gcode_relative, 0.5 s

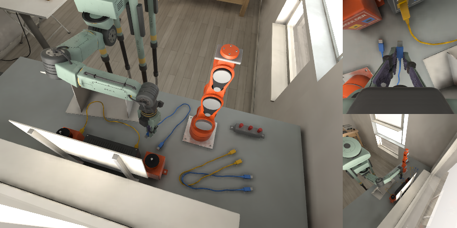R 612 387 77, 9 0 -100, -34 -94 -3, 15. Base. Camera 952 566 860, -50 -12 -86, -28 96 3

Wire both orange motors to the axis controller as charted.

G91 G1 X23.5 Y-99.0 Z7.4 A5.6 B-7.5 C5.9 S0.0
